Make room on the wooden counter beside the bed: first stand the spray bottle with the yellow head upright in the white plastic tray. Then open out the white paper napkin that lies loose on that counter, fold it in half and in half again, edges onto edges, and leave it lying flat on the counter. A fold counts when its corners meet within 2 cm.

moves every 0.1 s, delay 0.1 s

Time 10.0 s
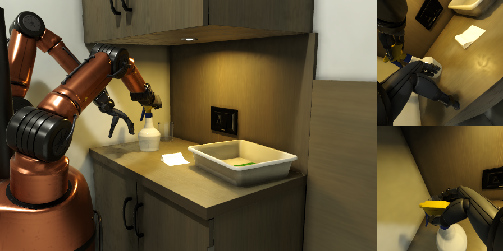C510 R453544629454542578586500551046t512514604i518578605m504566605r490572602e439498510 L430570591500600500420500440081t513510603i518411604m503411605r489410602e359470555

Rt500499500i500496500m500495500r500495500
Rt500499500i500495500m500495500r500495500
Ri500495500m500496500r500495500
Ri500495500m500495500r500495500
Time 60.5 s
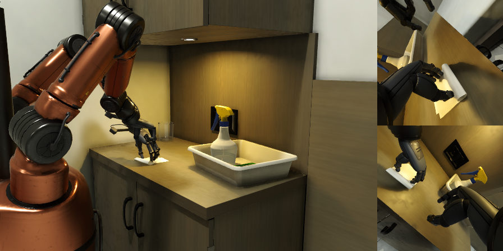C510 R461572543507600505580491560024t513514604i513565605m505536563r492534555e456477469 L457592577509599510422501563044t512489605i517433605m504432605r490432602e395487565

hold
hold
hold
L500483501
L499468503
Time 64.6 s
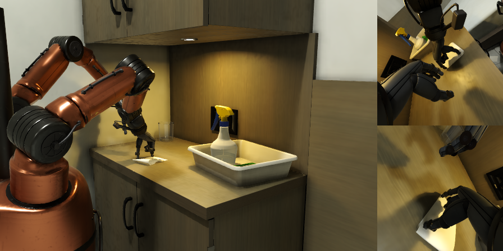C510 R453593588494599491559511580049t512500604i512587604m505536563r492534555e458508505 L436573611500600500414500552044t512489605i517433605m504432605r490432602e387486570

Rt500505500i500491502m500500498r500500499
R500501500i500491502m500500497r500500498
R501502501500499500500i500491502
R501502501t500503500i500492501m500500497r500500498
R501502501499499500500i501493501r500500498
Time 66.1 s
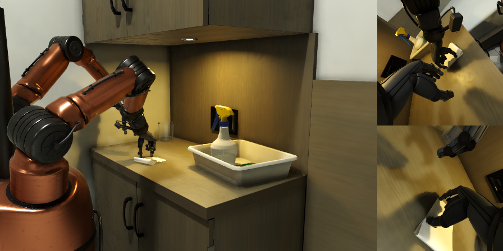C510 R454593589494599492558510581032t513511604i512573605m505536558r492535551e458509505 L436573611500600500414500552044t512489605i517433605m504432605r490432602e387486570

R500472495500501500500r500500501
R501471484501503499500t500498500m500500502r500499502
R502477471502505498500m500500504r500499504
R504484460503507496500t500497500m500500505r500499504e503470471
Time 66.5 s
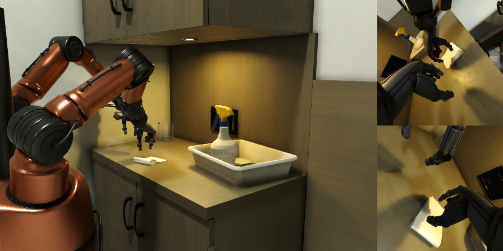C510 R454582585495600493560509579029t513511604i513570605m505536558r492534552e458503501 L436573611500600500414500552044t512489605i517433605m504432605r490432602e387486570

R505488454504509496500t500499500i500498500m500500503 L504501491
R504490453504509496500t500501500 L511505474502501498500
R504490452504509496500t500503500i500497500 L517508460504502497500
R505490453503509496500t500505500i500496500m500500498r500500498 L519509456504502497500e497487486
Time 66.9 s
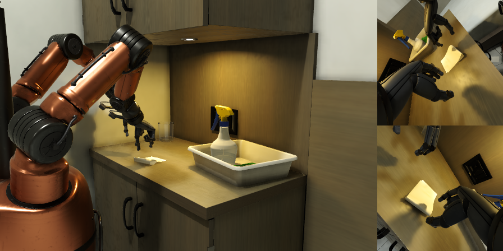C510 R457577565500600499570500571030t513510604i513569605m505536562r492534555e459489487 L439574603502600502415500553044t512489605i517433605m504432605r490432602e387484567

R506491454503509496500t500501500i500499500m500501500r499500500 L520509456504502497500e498490488
R506491455504509496500t500504500i500496500m500500499r500500499 L521509457503502497500e501492489
R504493463503507497500t500501500i500498500m500500501r500500501 L521508457503502497500
R502496481t500504500i500496500m500500499r500500499 L521509456504502497500
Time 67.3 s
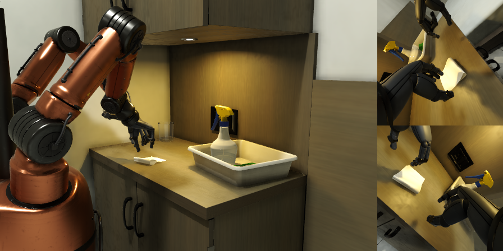C510 R459573546506600505579492561025t513514604i513565605m505537561r491534555e456480474 L448578585506600507417501555044t512489605i517433605m504432605r490432602e386480562

Rt499500500i499500500m500500501r500500501 L516508465
Rt500499500i500501500 L508504483501501499500
Rt500499500i500501500
hold
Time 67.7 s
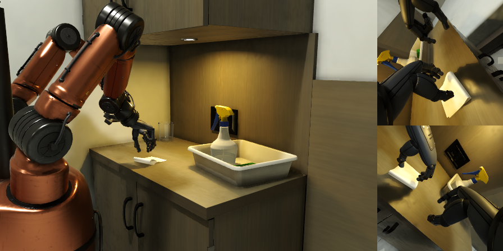C510 R460573543507600505580491560024t512514604i513564605m505537562r492534555e455478470 L454581573509599511418501557044t512489605i517433605m504432605r490432602e388478559

hold
L502510501502498503500
L503519503504496505500
L503521503503497505500
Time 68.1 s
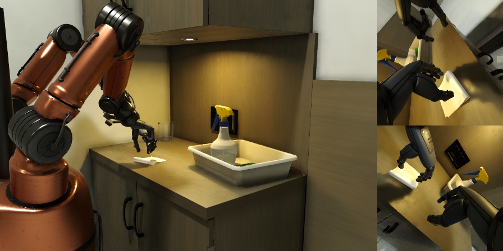C510 R459573543507600505580491560024t513514604i513565605m505537562r492534556e455478470 L454584573506599513417498555044t512489605i517433605m504432605r490432602e389479559

L501517502502498503500
L500514501
L499511501500500499500
L499509501497500496500
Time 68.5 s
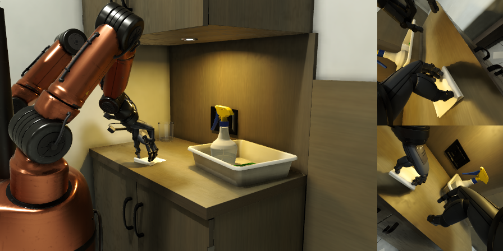C510 R460573543507600505580491560024t513514604i513565605m505537562r492534556e455478470 L455591575502599515415493553044t512489605i517433605m504432605r490432602e394482560

L499507501496501494500
L499504501497501495500
L498502499499501498500i500499500
L493501494500504500500
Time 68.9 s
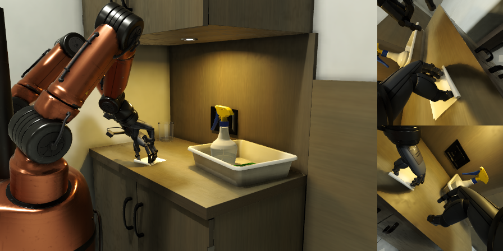C510 R459573543507600505580491560024t513514604i513565605m505537562r492534556e455478470 L454593575509599511416501554043t512489605i517433605m504432605r490432602e392485565

L486501489500508500500
L482501487500510500500t502501499
L481501486500511500500
L482501487500511500500t503501499
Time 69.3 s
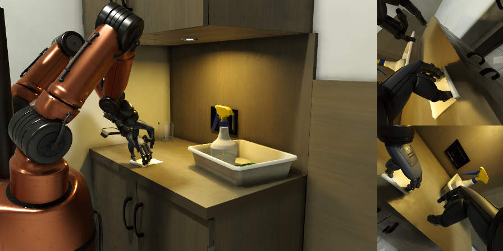C510 R459573543507600505580491560024t513514604i513565605m505537562r492534556e455478470 L449593570510599510423501563044t511489604i517432605m504432605r490432602e390484565

L482500487500511501500t502501500
L481500487500511501500i501500500
L482497488500510500500
L489484494500506500500t499500500
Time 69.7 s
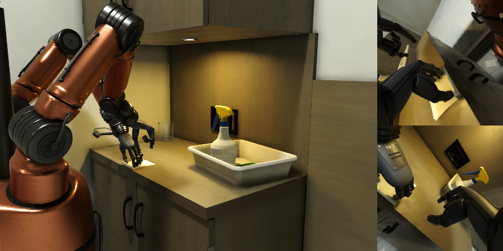C510 R460573543507600505580491560024t513514604i513565605m505537562r492534556e455478470 L441593565511599509434501575045t514490604i518432605m504432605r490432602e387482565

L496471502
L497469517498497502500
L494475533497493503500
L492483546497491503500e492501506
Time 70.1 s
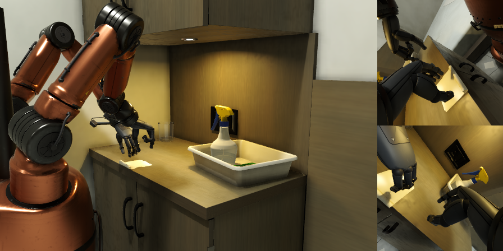C510 R460573543507600505580491560024t513514604i513565605m505537562r492534556e455478470 L439582569510599507434501575045t513490604i518432605m504432605r490432602e382477560

R498501502501500499500 L491487551497490504500
R488507508503500496500 L491489553497489504500
R477514515505500493500 L492489553497489504500
R471518520506500492500 L492489553496490503500
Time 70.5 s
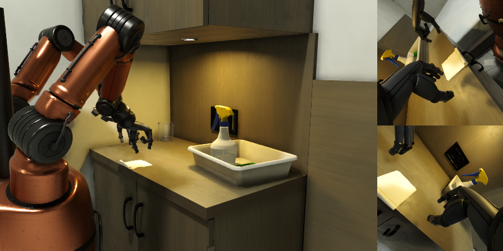C510 R456575546511599508579486560024t513514604i513565605m505537562r492534556e455479473 L435577591504600504423501564045t513490604i518432605m504432605r490432602e381479564

R470518520507500491500 L493489547497491503500
R470518520507500491500 L495493529499494502500
R471518519507500491500
R471516518507500491500 L500500500500499500500
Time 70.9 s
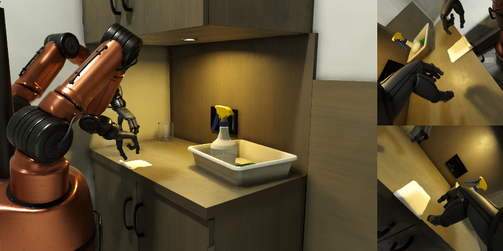C510 R444583555524596518576471558024t513514604i513565605m505537562r492534556e451488493 L432573607500600500417500555045t513490604i518432605m504432605r490432602e383484569

R473514516506500492500 L500500499
R483509510504500495500
hold
hold
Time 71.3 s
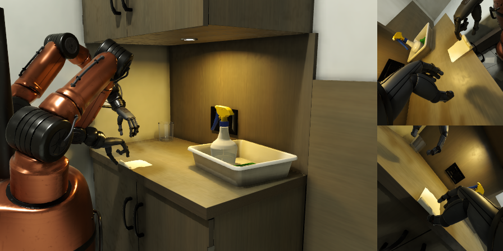C510 R435588561533591525573459555024t513514604i513565605m505537562r492534556e442497508 L432573607500600500416500555045t513490604i518432605m504432605r490432602e383484569

hold
hold
hold
R500507500500500499500t500501500i500499500
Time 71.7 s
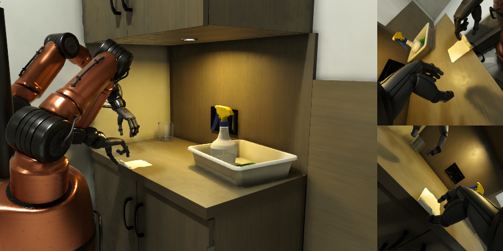C510 R435588561532591525573459555024t513514604i513565605m505537562r492534556e442497508 L432573607500600500416500555045t513490604i518432605m504432605r490432602e383484569

R500514500501500498500
R500516500502500498500t500505500i500496500m500500499r500500499
R500515500t500501500i500500501m499500500r500500499
R500513499501500498500t500505500i500496500m500500499
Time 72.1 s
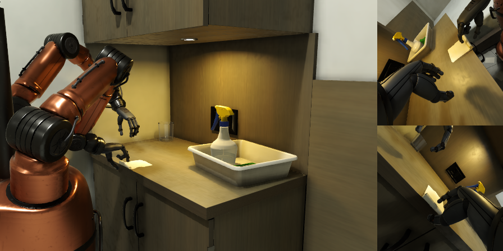C510 R435593561535590526572457554021t513516605i513563605m505537562r492534555e442501511 L432573607500600500416500555045t513490604i518432605m504432605r490432602e383484569

R500510499501500498500t500499500i500499500m500500501r500500501
R500505500501500499500i500499500r500500501
R500501500501500499500t500501500i500498500m500500501
R500501499502500497500t500505499i500494499m500500499r500500499
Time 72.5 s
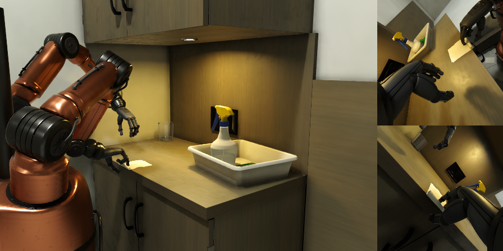C510 R435596561537589527571454554020t513517605i513562606m505536562r492534556e440505514 L432573606500600500416500555045t513490604i518432605m504432605r490432602e383484569

R499501499504500495500m500500497r500500497
R498501499505500494500t500501500i500498500m500501500r500500499
R499500499504500495500t500502500i500496500m500500499
R500499500501500498500m500500502r500500502
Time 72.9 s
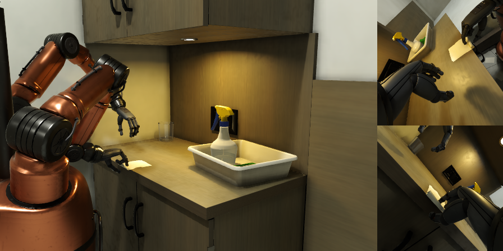C510 R435597561543584532567446551015t513521604i513559605m505537561r492534554e438508516 L432573607500600500416500555045t513490604i518432605m504432605r490432602e383484569

R502497501499500502500t500503500i500495500
R503497502498500503500t500503500i500495500
R503497502497500504500t500503500i500495500
R503496502496500505500t500503500i501495500
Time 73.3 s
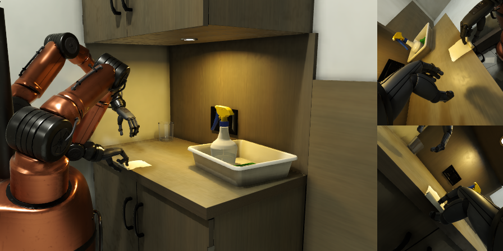C510 R436596561541586531568448551009t513523604i513555605m505536562r492534556e438507516 L432573606500600500416500555045t513490604i518432605m504432605r490432602e383484569

R503496501496500505500t500503500i501495500
R502497501497500504500t500498500i501495500
R500498500497500504500t500502500i500496499m500500499r500500499
Rt500503500i500498500m499500500r501500500
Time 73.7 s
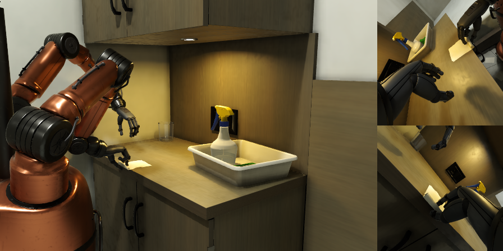C510 R437595562535590526572456554005t513525604i514549606m505537562r492534556e441503512 L432573607500600500416500555045t513490604i518432605m504432605r490432602e383484569

R500499500i500499500r501500500
R501497501499500501500t500504500r500500501
R501493501499500502500t500504500m501500500r499500500
R502489500498500503500t500502499i500496499
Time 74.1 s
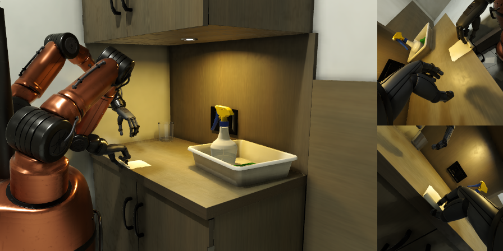C510 R437594562533591525573459555000t513529604i514547605m504537562r492534556e443502511 L432573607500600500416500555045t513490604i518432605m504432605r490432602e383484569

R502488500498500503500t500503499i501495499m501500498r500500498
R501492500m500500497r500500497
hold
Rm500500497r500500498
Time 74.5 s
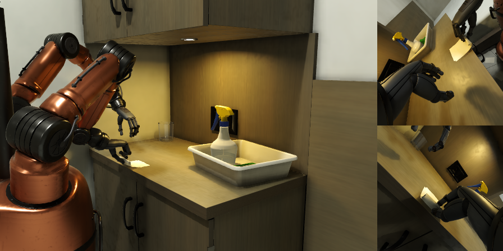C510 R437590562530593523574462555000t513531603i514544605m505537560r492534553e444498508 L432573606500600500416500555045t513490604i518432605m504432605r490432602e383484569

R500499500i500498499r500501498
R501498500499500501500
R504494502495500506500m500500499
R507490505491500511500
R508487506490499513500
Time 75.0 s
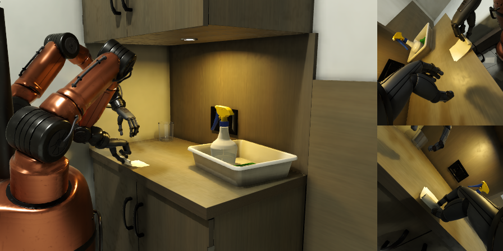C510 R438589562527594520575467557000t513531604i514543604m505537558r492535551e446496506 L432573607500600500416500555045t513490604i518432605m504432605r490432602e383484569

R507487507490499513500
R508487508490499514500
R508487508490499514500
R509488507490499513500
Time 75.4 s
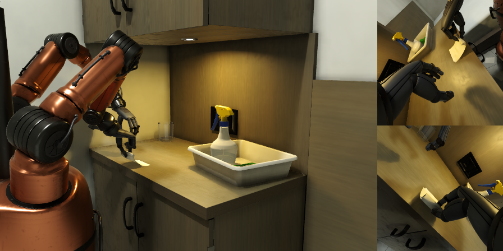C510 R441584565507600505579491561000t513531604i514543604m505537557r492535551e452492497 L432573607500600500416500555045t513490604i518432605m504432605r490432602e383484569

R510489508490499513500
R511489509489500514500
R511490508489500514500
R511492508490499513500
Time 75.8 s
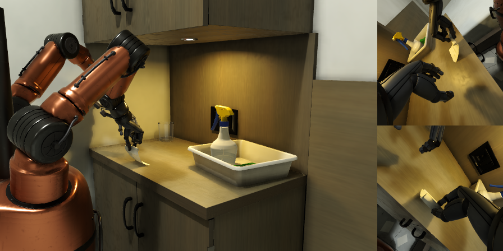C510 R444579568487599490578517560000t513531604i514543604m505537557r492535551e457493493 L432573607500600500416500555045t513490604i518432605m504432605r490432602e383484569

R511492509490499513500
R511494510489499513500
R511496510489499513500
R512498511490499513500
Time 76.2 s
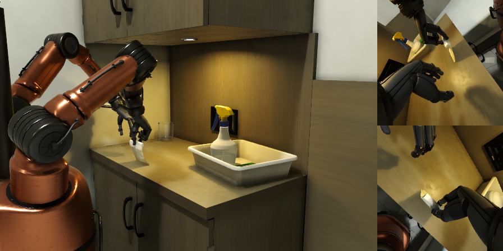C510 R449575572468591474571541557000t513531604i514543604m505537557r492535551e461500496 L432573606500600500416500555045t513490604i518432605m504432605r490432602e383484569

R515501512490499513500
R516504514490498513500
R515506513490498512500
R509504508494499507500
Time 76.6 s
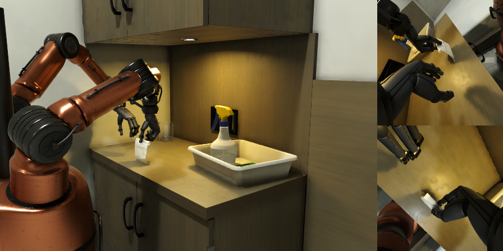C510 R454575577451578460560563550000t513531604i514543604m505537557r492535551e461514505 L432573606500600500416500555045t513490604i518432605m504432605r490432602e383484569

R504501502498500503500
hold
hold
R500500501500500499500
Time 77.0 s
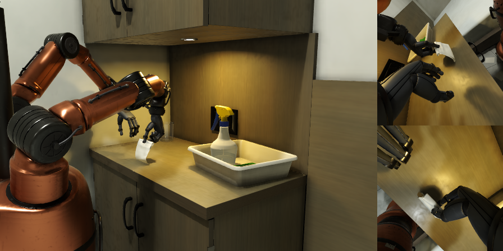C510 R456576578446572455554570546000t513531604i514543604m505537557r492535551e457520511 L432573606500600500416500555045t513490604i518432605m504432605r490432602e383484569

R501501503
R506504508499500500500
R510508510499500501500
R506514507499500501500
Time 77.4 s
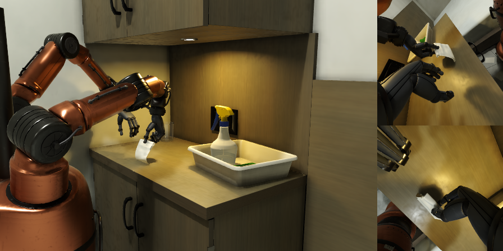C510 R458577580447572455555570546000t513531604i514543604m505537557r492535551e455523513 L432573606500600500416500555045t513490604i518432605m504432605r490432602e383484569

R501516501
R496516496499500501500
R495514494
R496508497
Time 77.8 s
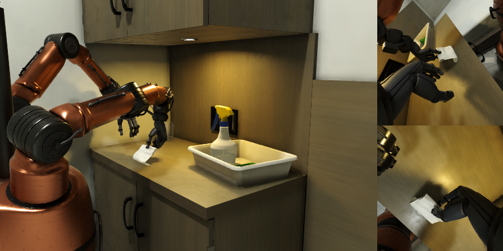C510 R459583581445570454554571545000t513531604i514543604m505537557r492535551e453529516 L432573607500600500416500555045t513490604i518432605m504432605r490432602e383484569

R499502499
hold
hold
R496498497
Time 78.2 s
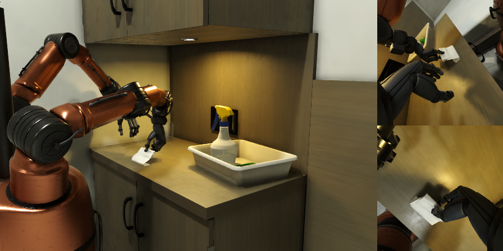C510 R458586580445570454553572545000t513531604i514543604m505537557r492535551e454528515 L432573607500600500416500555045t513490604i518432605m504432605r490432602e383484569

R492497494501500499500e513491490
R491497493e513490488
R491499493
R490500493
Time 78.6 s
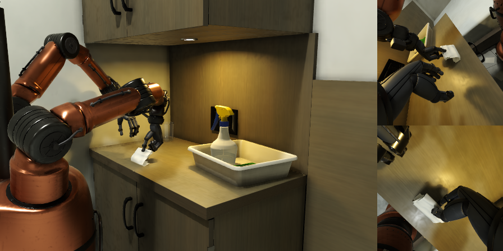C510 R455585578446571454554571546000t513531604i514543604m505537557r492535551e458525511 L432573606500600500416500555045t513490604i518432605m504432605r490432602e383484569

R491501493
R495501496
R498500498
hold
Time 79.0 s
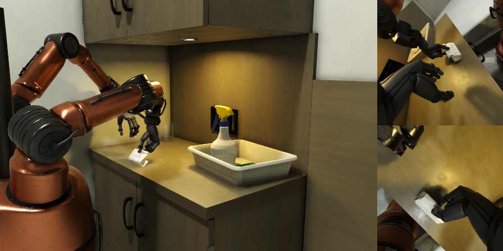C510 R452585576446571454554571545000t513531604i514543604m505537557r492535551e461523509 L432573606500600500416500555045t513490604i518432605m504432605r490432602e383484569

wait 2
R500500500
hold
R501501501
R503503502
R504505503
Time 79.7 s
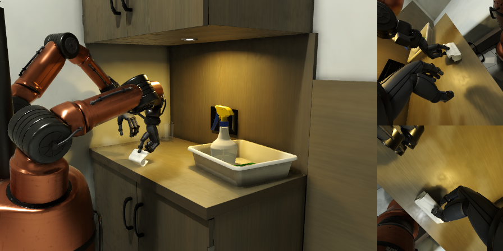C510 R452586576446571454554571545000t513531604i514543604m505537557r492535551e460523509 L432573607500600500416500555045t513490604i518432605m504432605r490432602e383484569

R503506503
R502506502
R500506500
R499504500
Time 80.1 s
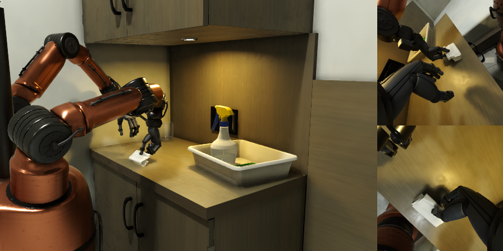C510 R453588577446570454554571545000t513531604i514543604m505537557r492535551e460525510 L432573607500600500416500555045t513490604i518432605m504432605r490432602e383484569

R499502500
hold
hold
R500499498505500494500
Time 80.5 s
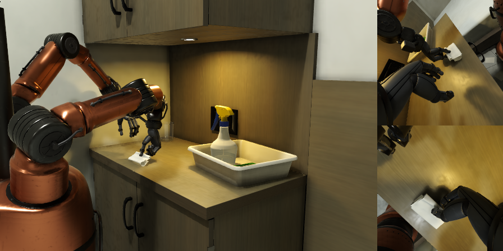C510 R453589577446571454554571545000t513531604i514543604m505537557r492535551e460526510 L432573607500600500416500555045t513490604i518432605m504432605r490432602e383484569

R499498497510500488500
R498497496512500486500
R497497497512500486500
R497498498512500485500
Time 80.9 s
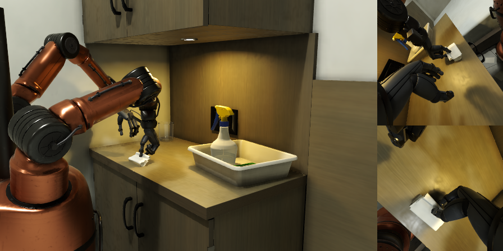C510 R453589576459584465564554554000t513531604i514543604m505537557r492535551e463517505 L432573606500600500416500555045t513490604i518432605m504432605r490432602e383484569

R497499497512500486500e498477489
R496501497509500491500
R497503496505500495500
R498503498
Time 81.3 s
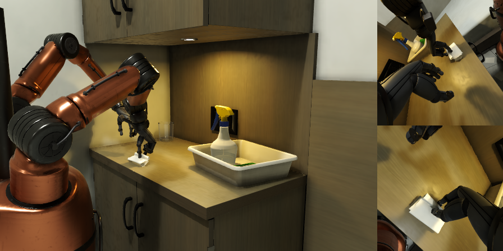C510 R452590576474594478572534561000t513531604i514543604m505537557r492535551e462507500 L432573606500600500416500555045t513490604i518432605m504432605r490432602e383484569

hold
hold
hold
R500500500495498506500
R501501500490497512500
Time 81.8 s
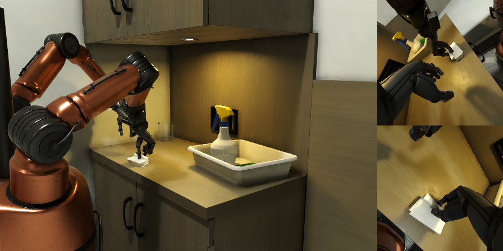C510 R452591576475595479572533561000t513531604i514543604m505537557r492535551e462507500 L432573607500600500416500555045t513490604i518432605m504432605r490432602e383484569

R502503500488498513500
R500502500489499512500
R500502500489500512500
R501502500489500512500 L498500497501500499500
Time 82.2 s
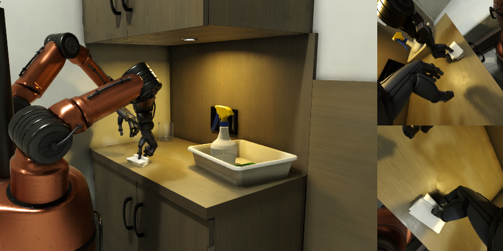C510 R451591575460584464563554556000t513531604i514543604m505537557r492535551e463515504 L432573607500600500416500555045t513490604i518432605m504432605r490432602e383484569

R500502501489500512500 L490503483505502496500
R499501500490500511500 L482505468510503492500
R499500499494500507500 L480506460512504489500
L485507458512504489500
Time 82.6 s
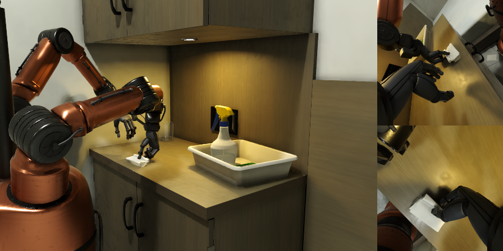C510 R451592575446569452552572546000t513531604i514543604m505537557r492535551e460525510 L429575600506600508417501556045t513490604i518432605m504432605r490432602e377478565

L498508459511504491500
L511508460509503493500
L520510461507503494500
L524511463506503495500
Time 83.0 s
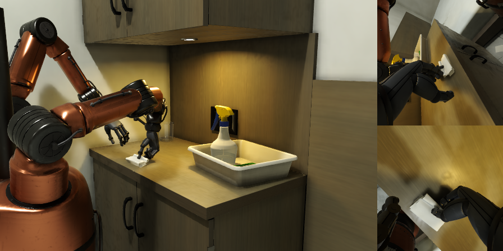C510 R451591575445567450550574544000t513531604i514543604m505537557r492535551e460527511 L428578583521595523421503561045t513490604i518432605m504432605r490432602e366473560

L526512470505503496500
L527512479503502497500
L527512489501501498500
L524511496
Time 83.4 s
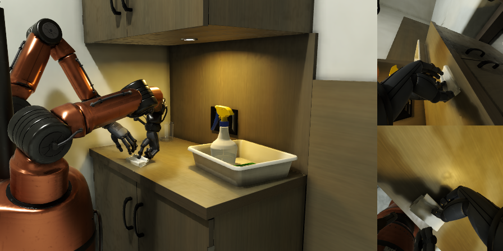C510 R451591575445567451550574545000t513531604i514543604m505537557r492535551e460527511 L439583570527592529423503564045t513490604i518432605m504432605r490432602e372475562

L514507499
hold
hold
hold
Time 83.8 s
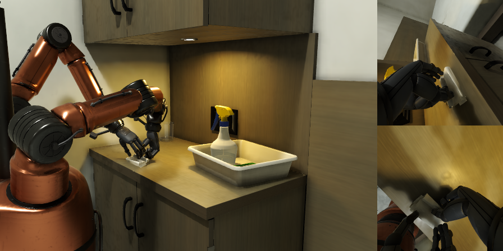C510 R451591575445567451550574545000t513531604i514543604m505537557r492535551e460527511 L446586569528592529424503564045t513490604i518432605m504432605r490432602e378478563

L495500497501502499500
L490501493502504498500
L487501491502504498500
L488500491501503498500
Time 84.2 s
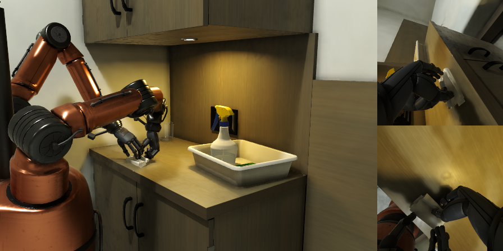C510 R451591575445567451550574545000t513531604i514543604m505537557r492535551e460527511 L443587568530591529426503567045t513490604i518432605m504432605r490432602e377477563

L493500494501502499500
hold
hold
hold
